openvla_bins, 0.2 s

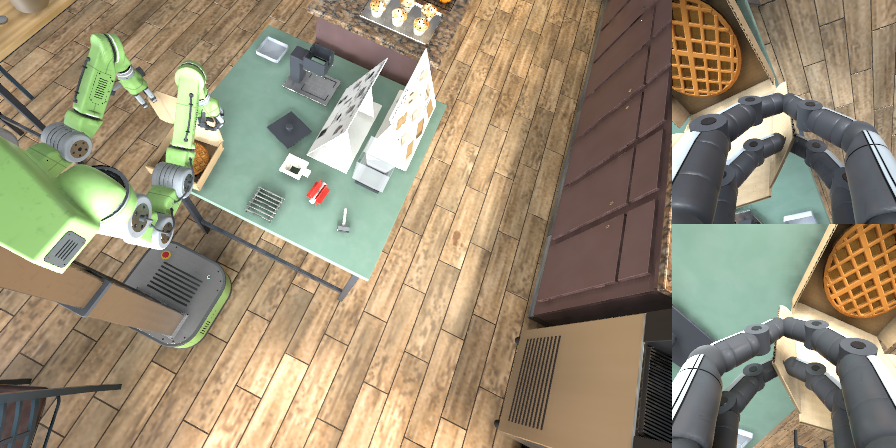R -445 -365 1266, -7 27 96, -99 8 -10, 0, tips 18 -5 145, 18 5 145, -18 7 146, -18 -7 146. L -693 -453 1273, -6 27 96, -69 -71 15, 0, tips 18 4 145, 18 -5 145, -18 -5 145, -18 8 146. Base. Camera 2064, 11 -37 -92

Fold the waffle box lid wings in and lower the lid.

124 131 127 128 135 148 0 128 128 128 128 128 128 128 128 128 128 128 128 130 132 126 131 123 108 0 128 128 128 128 128 128 128 128 128 128 128 128 128 128 128
